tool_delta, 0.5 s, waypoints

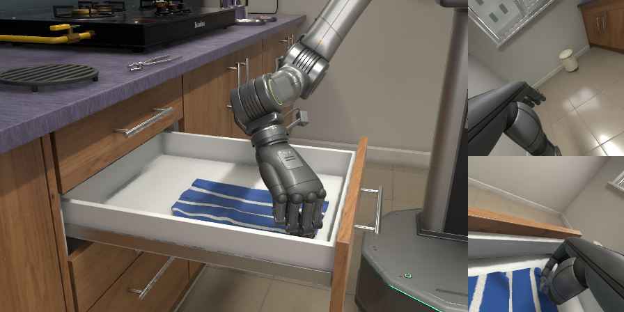R 114 416 713, 0 100 0, 51 0 -86, 0, tips 19 47 144, 21 64 144, 8 52 83, -11 48 74, -25 47 67. L 704 86 401, 0 100 0, 31 0 95, 114, tips 18 13 147, 25 -124 148, 5 -125 149, -15 -125 145, -33 -123 122. Camera 998, 0 35 94, 100 -1 0

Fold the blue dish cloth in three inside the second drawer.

R500492501500500500500t502516496i502486496m500500493r499501494l500501495 L500500500500500500500
